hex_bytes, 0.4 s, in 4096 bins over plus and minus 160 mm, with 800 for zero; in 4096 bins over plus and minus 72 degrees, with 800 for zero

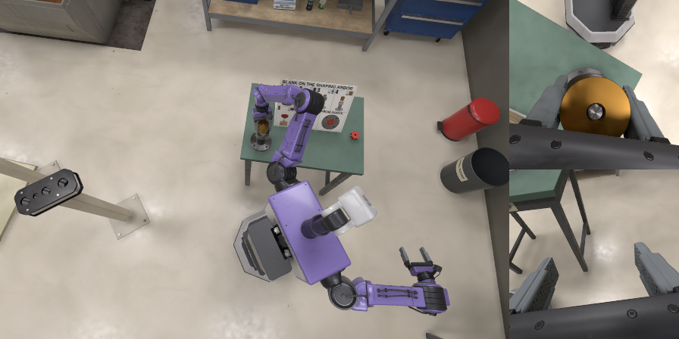R 836 1334 6, 0 46 89, 100 0 0, 94. L 90 1256 626, 9 88 -46, -98 -1 -21, 63. Base. Camera 1448, 3 95 30, 100 -3 0

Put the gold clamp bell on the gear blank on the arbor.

8008008008008008000007FE7FA80580080080072A800800800
